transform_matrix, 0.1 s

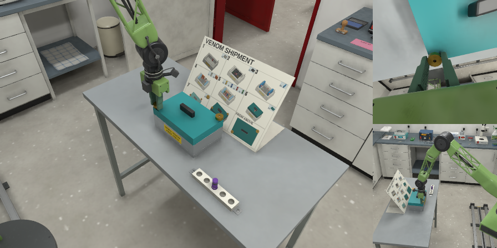R 799 196 108, 0 0 -100, 51 -86 0, 28. Base. Camera 765 -669 818, 12 72 -68, 98 -17 -1
matrix: 0.857 0.515 -0.003 0.799 0.515 -0.857 -0.001 0.196 -0.003 -0.001 -1.000 0.108; gripper: 0.028
base: 0.000 0.000 0.000

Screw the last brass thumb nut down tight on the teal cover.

matrix: 0.848 0.529 -0.003 0.799 0.529 -0.848 -0.001 0.196 -0.003 -0.001 -1.000 0.109; gripper: 0.042
